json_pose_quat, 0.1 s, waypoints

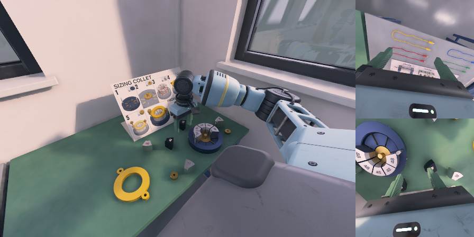R 478 -417 126, 0 0 -100, 8 100 0, 64. L 408 580 307, 0 0 -100, 0 100 0, 110. Base. Head -45 38. Camera 158 -61 540, 56 -56 -62, -71 -71 0
{"right": {"position": [0.478, -0.417, 0.126], "rotation": [0.001, -0.038, -0.999, -0.002], "gripper": 0.064}, "left": {"position": [0.408, 0.580, 0.307], "rotation": [0.000, 0.000, -1.000, -0.001], "gripper": 0.110}, "base": [0.000, 0.000, 0.000], "head": [-0.785, 0.663]}

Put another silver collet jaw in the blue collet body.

{"right": {"position": [0.495, -0.392, 0.126], "rotation": [0.001, 0.039, -0.999, -0.002]}, "left": {"position": [0.408, 0.581, 0.306], "rotation": [0.000, 0.000, -1.000, 0.000]}}
